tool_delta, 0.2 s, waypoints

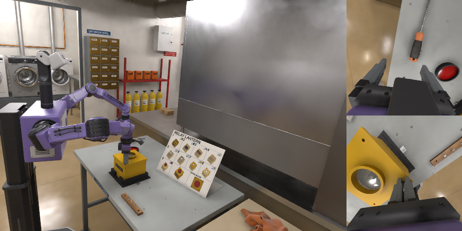R -232 661 1222, 0 100 0, 15 0 -99, 8. L -363 717 1845, 0 100 0, 68 0 -73, 94. Base. Camera 809, 2 28 96, 100 -8 0

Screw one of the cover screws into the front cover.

R500500499500500613492 L500500500 B500500500
